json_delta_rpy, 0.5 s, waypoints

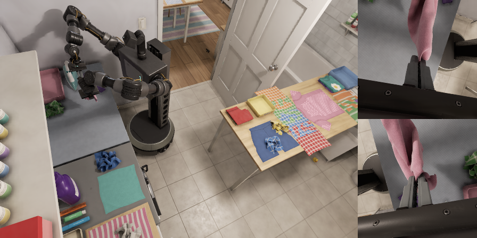R 445 -206 1122, 15 31 -94, 94 -34 3, 5. L 489 -3 1139, -10 -38 -92, -97 25 0, 2. Base. Camera 761 973 2238, -45 -34 -83, -71 70 9

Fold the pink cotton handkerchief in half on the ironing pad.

{"right": {"position": {"x": 0.8, "y": 0.6, "z": -1.2}, "rotation": {"roll": 0.4, "pitch": 0.2, "yaw": 0.1}, "grip": 0.40}, "left": {"position": {"x": 0.5, "y": 1.8, "z": 2.4}, "rotation": {"roll": 0.8, "pitch": 0.0, "yaw": 0.0}, "grip": 0.03}}
